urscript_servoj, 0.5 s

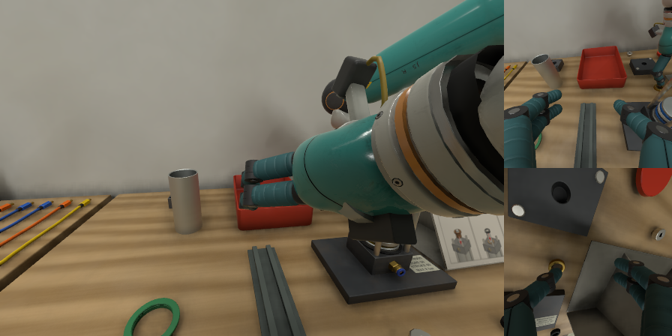R joints 96 48 -106 67 -85 82 -74, 544 -333 45, -10 -38 -92, 36 -88 32, 75, tips 0 -46 145, 12 45 146, -12 45 146. L joints 127 4 -106 110 -118 88 44, 400 -92 140, 83 10 -54, 1 -98 -17, 74, tips 0 46 146, 12 -45 147, -12 -45 147. Torso joints 487. Base. Head -9 17. Camera 200 -14 240, 94 -14 -30, -15 -99 0
servoj([1.6668, 0.8413, -1.8457, 1.1625, -1.4828, 1.4389, -1.2902]) # right
rq_move(104) # right
set_thumb([0.000, -0.046, 0.145]) # right
set_index([0.012, 0.045, 0.146]) # right
set_middle([-0.012, 0.045, 0.146]) # right
servoj([2.2249, 0.0727, -1.8572, 1.9129, -2.0577, 1.5357, 0.7625]) # left
rq_move(105) # left
set_thumb([0.000, 0.046, 0.146]) # left
set_index([0.012, -0.045, 0.147]) # left
set_middle([-0.012, -0.045, 0.147]) # left
set_torso([0.487])
set_base([0.000, 0.000, 0.0000])
set_head([-0.1510, 0.3003])

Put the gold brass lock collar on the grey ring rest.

servoj([1.6480, 0.8274, -1.8476, 1.1522, -1.4904, 1.4231, -1.2844]) # right
set_thumb([0.000, -0.047, 0.145]) # right
rq_move(104) # left
set_middle([-0.012, -0.046, 0.147]) # left
set_head([-0.1526, 0.3002])
